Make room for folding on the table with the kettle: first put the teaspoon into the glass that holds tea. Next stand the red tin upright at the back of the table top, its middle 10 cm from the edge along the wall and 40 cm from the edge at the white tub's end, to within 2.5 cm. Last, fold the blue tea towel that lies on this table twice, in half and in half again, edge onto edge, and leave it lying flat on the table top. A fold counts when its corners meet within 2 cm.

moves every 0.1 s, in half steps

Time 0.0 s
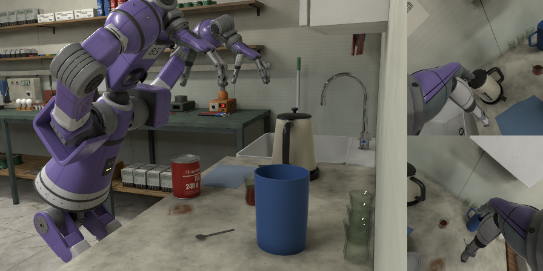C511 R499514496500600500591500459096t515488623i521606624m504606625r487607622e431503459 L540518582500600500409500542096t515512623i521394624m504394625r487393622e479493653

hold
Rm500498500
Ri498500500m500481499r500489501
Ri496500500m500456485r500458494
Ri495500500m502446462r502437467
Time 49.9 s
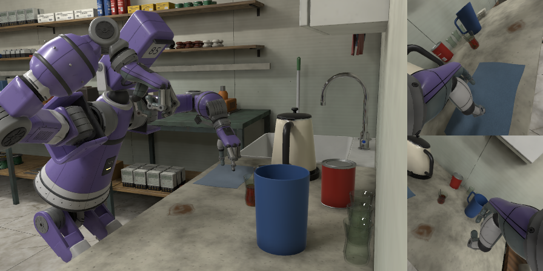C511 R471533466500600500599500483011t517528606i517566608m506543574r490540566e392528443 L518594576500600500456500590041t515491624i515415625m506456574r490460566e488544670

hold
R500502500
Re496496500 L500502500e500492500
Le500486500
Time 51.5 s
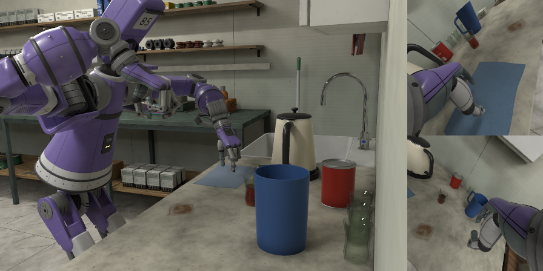C511 R471533466500600501599500483011t517528606i517566608m506543574r490540566e382513445 L519594576500600500456500590041t515491624i515415625m506456574r490460566e489527668

Re483462506 Le504464489
Re485464505 L498502501e502468490
Re485462507 Le501468488
Re485458507 Le500466487
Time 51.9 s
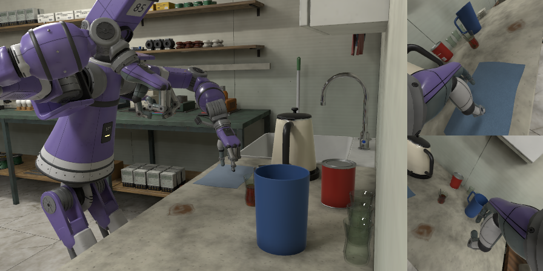C511 R472533466500600500599500483011t517528606i517566608m506543574r490540566e379505446 L518594576500600500456500590041t515491624i515415625m506456574r490460566e489520666

R499500498e486456509 L500500500e501464484
Re486454509 Le499464483
R500500500e490460507 L500500500e498470486
Re493468508 Le497478488
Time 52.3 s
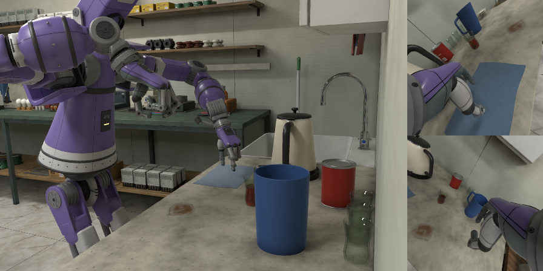C511 R472533466500600500599500483011t517528606i517566608m506543574r490540566e376496448 L519594576500600500456500590041t515491624i515415625m506456574r490460566e489513662

R500500500e495478504 Le498486490
Re495484504 L500496500
R498496501 L500494500
hold
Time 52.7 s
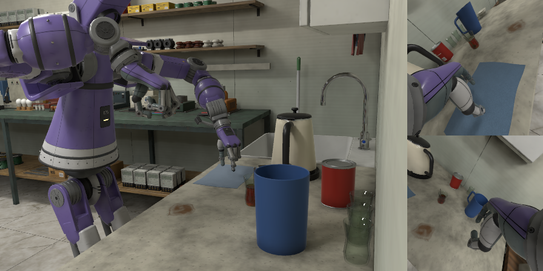C511 R471533466500600501599500483011t517528606i517566608m506543574r490540566e375493448 L519594576500600500456500590041t515491624i515415625m506456574r490460566e489510661

L500498500
hold
hold
R500498500
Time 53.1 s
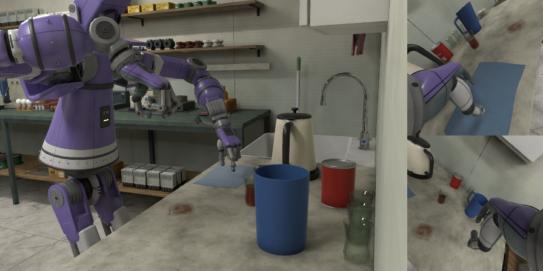C511 R471533466500600501599500483011t517528606i517566608m506543574r490540566e375493448 L518594576500600500456500590041t515491624i515415625m506456574r490460566e489510661

hold
R492508493 L502506499
R481520478500502500500 L501518502500498500500
R466538460 L500526500
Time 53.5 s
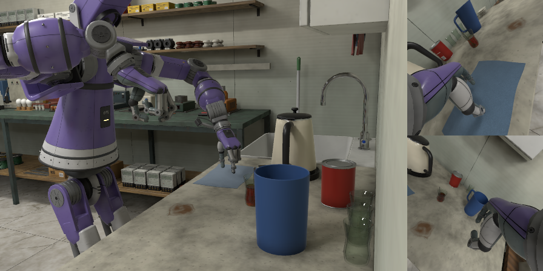C511 R469536463500600501598500483011t517528606i517566608m506543574r490540566e373494449 L518596577500600500455500589041t515491624i515415625m506456574r490460566e489511660

R452552445500504500500 L500526500499498498500
R445560437497506499500 L500520500
R445560437
R453552447500504500500
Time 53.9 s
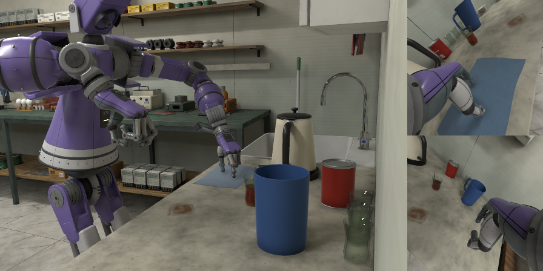C511 R458548451500600500598500480011t517528606i517566608m506543574r490540566e360499452 L519600576500600500454500589041t515491624i515415625m506456574r490460566e489514660

R465540459
R480522476
R491508491
hold
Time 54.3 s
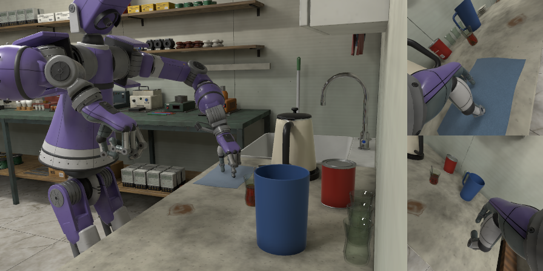C511 R454552446500600500598500479011t517528606i517566608m506543574r490540566e356500454 L519600576500600500454501589041t515491624i515415625m506456574r490460566e489514660

hold
hold
hold
hold
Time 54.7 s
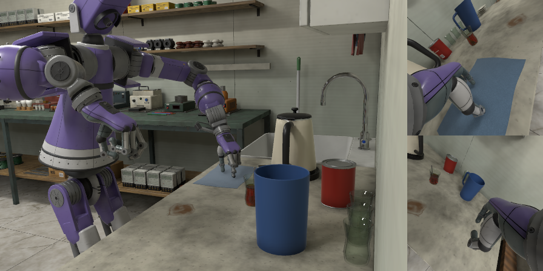C511 R454552446500600500598500479011t517528606i517566608m506543574r490540566e356500454 L519600576500600500454500589041t515491624i515415625m506456574r490460566e489514660

hold
R503498501
hold
hold
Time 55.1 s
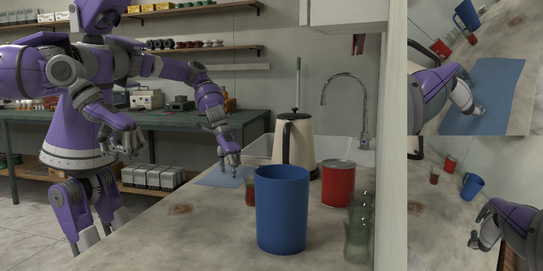C511 R455552446500600500598500479011t517528606i517566608m506543574r490540566e356500454 L519600576500600500454501589041t515491624i515415625m506456574r490460566e489514660

hold
L500500500
L500502500
L487504501
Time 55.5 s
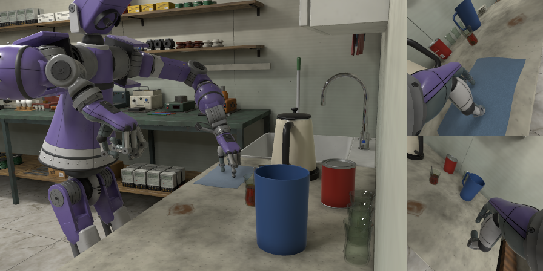C511 R455552446500600500598500479011t517528606i517566608m506543574r490540566e356500454 L518600576500600500454501589041t515491624i515415625m506456574r490460566e489514660

L470504503
L453504504503502501500
L443504505t500501501
L441504505501504502500
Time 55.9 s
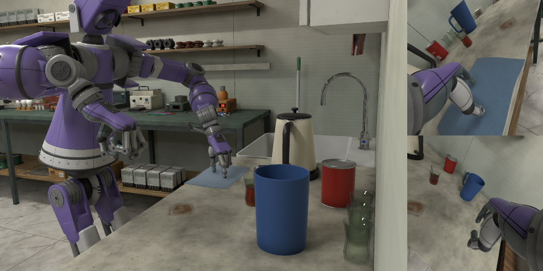C511 R454552446500600500598500479011t517528606i517566608m506543574r490540566e356500454 L509600577500600500455500589042t515492624i515413625m506456574r490460566e486515662

R500500500 L449504504
L467504504t501500500i501502500
Li500503500
Lt501494500i500507500m500500498r500500499
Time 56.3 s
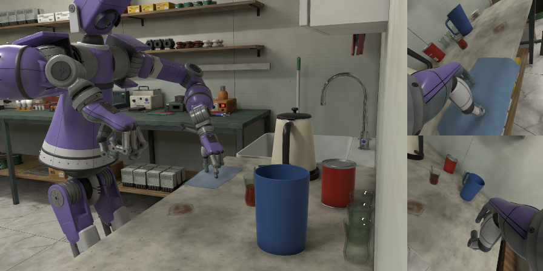C511 R454552446500600500598500479011t517528606i517566608m506543574r490540566e356500454 L503600577500600500456500590041t514492624i515415625m506456574r490460566e484516665

L498504501t502488500i501513500m500500497r500500497
Lt501490500i501510500m500500497
Lm500500497r500500497
Lt500496500i500503500m500500497r500500497
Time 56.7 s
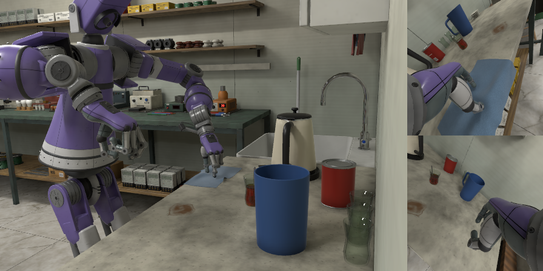C511 R454552446500600500598500479011t517528606i517566608m506543574r490540566e356500454 L503600577500600500456500590027t515483625i515425625m506456570r490460562e484516665

Lt500498500m500500497
Lt500498500r500499498
Lt500498500i500502500m500501500r500499500
Lm500500502r500500501
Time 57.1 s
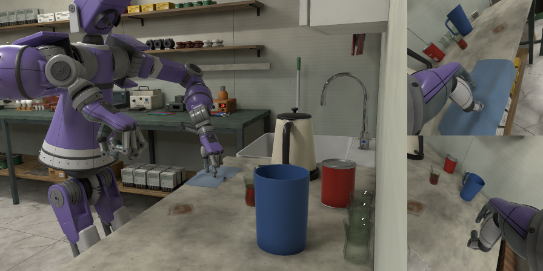C511 R454552446500600500598500479011t517528606i517566608m506543574r490540566e356500454 L503600577500600500456500590025t515482625i515426625m506457568r490459561e484516665

L500500500r500500502
L499486503497496499500m500500502r500500502
L495468504494492496500m500500502r500500502
L485460505488484492500t500503500i500495500m500500504r500501504
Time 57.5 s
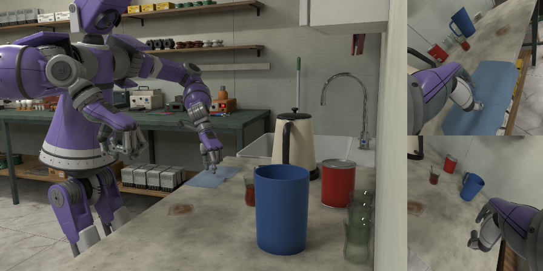C511 R455552446500600500598500479011t517528606i517566608m506543574r490540566e356500454 L502596578502600497453503588024t515481625i515427625m506457571r490459563e482515667

L475462503482478491500t500509500i500490500
L465478501478474490500t500511500i500488500
L459496497478472490500
L454508495475470489500
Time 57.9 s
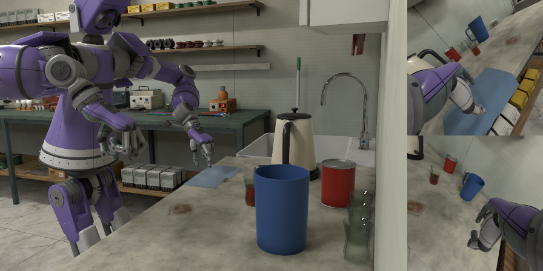C511 R454552446500600500598500479011t517528606i517566608m506543574r490540566e356500454 L496592578509598485439517578040t515491625i515415625m506456574r490460566e476517672

L453508493475472489500
L452508491475472489500
L453510493476470487500
L455518494475472485500
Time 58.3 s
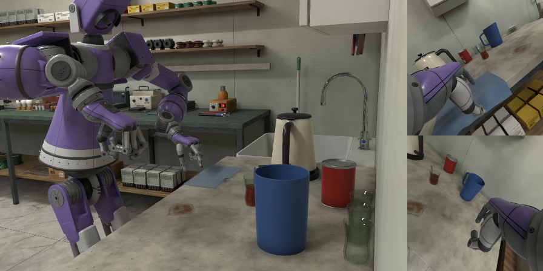C511 R454552446500600500598500479011t517528606i517566608m506543574r490540566e356500454 L487593576521593471427535559041t515492625i515414625m506456574r490460566e471526672

L461526496476478482500e480562481
L471542498476486476500
L481554502478494471500
L499550498484498474500
